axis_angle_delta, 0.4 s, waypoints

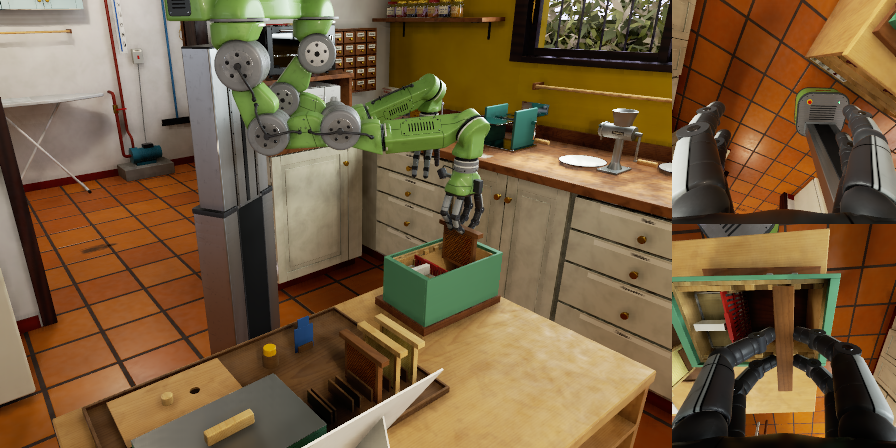R 582 -8 216, 0 0 -100, 52 85 -1, 15, tips 18 -15 147, 18 16 146, -18 16 146, -18 -15 146. L 395 355 255, 0 0 -100, 0 -100 0, 126, tips 18 74 147, 18 -74 147, -18 -74 147, -18 74 147. Base. Camera 787 -1255 725, -38 85 -38, 92 40 -1

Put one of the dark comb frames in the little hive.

right position: -0.1 0.0 -2.8; rotation: 0.21 -0.44 -0.87 0.5; gripper: 0.0; thumb: 0.0 1.0 -0.4; index: 0.0 -1.5 -0.6; middle: 0.0 -1.4 -0.6; ring: 0.0 1.3 -0.6
left position: 0.0 0.0 0.0; rotation: 0.64 -0.77 -0.04 0.1
base: 0.0 0.0 0.0
